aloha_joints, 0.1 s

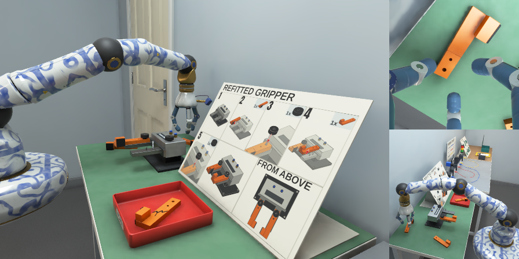R joints 8 60 40 49 -35 81 -173, 675 79 913, 0 0 -100, -97 -24 0, 47, tips 0 -32 147, 27 16 146, -28 16 147. Torso joints 482. Base. Camera 212 -821 1165, 47 85 -24, 88 -48 2
[0.142, 1.043, 0.705, 0.851, -0.606, 1.407, -3.013, 0.33, 0.000, -0.032, 0.147, 0.027, 0.016, 0.146, -0.028, 0.016, 0.147, 0.482, 0.000, 0.000, 0.000]

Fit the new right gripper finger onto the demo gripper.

[0.149, 1.046, 0.703, 0.876, -0.608, 1.384, -3.007, 0.33, 0.000, -0.032, 0.147, 0.027, 0.016, 0.147, -0.028, 0.016, 0.146, 0.482, 0.000, 0.000, 0.000]
